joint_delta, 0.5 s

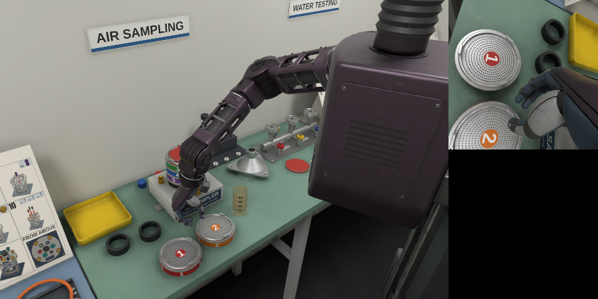R joints 68 30 -111 94 58 -53 42, 417 -72 843, -36 -25 -90, 73 52 -44, 22, tips 13 22 104, 20 56 105, 5 57 106, -8 34 56, -18 33 51. Torso joints 785. Base. Camera 47 478 1487, 39 -75 -54, -88 -47 1

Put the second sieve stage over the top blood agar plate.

R468489498460479524499501t500500500i500500500m500500500r500500500l501500499
